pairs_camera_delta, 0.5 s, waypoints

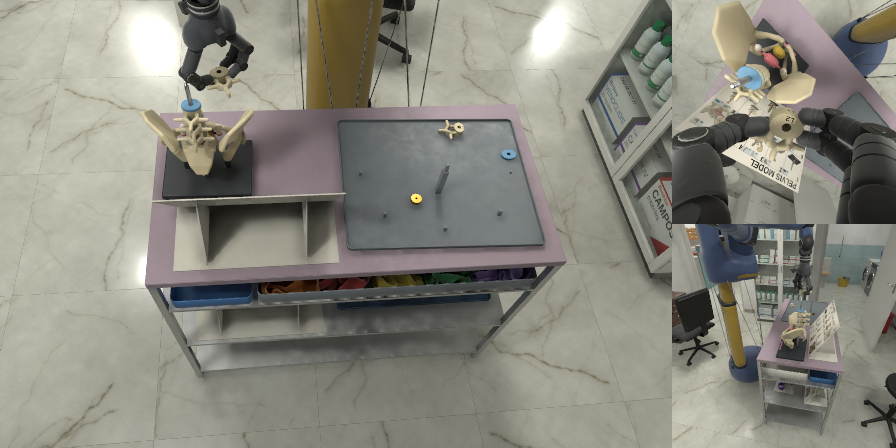R -255 -321 1213, -2 50 86, 75 -57 35, 31, tips 0 -27 158, 15 26 160, -15 26 160. Base. Camera 2159, 6 -50 -86

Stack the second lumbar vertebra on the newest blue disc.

position x=-77 y=-5 z=-22 rotation rx=-1.2 ry=+10.9 rz=+19.8 grip=-14 thumb thumb_x=+0 thumb_y=+5 thumb_z=-2 index index_x=+0 index_y=-5 index_z=-1 middle middle_x=+0 middle_y=-5 middle_z=-1 | base forward=+0 left=+0 turn_left=+0.0
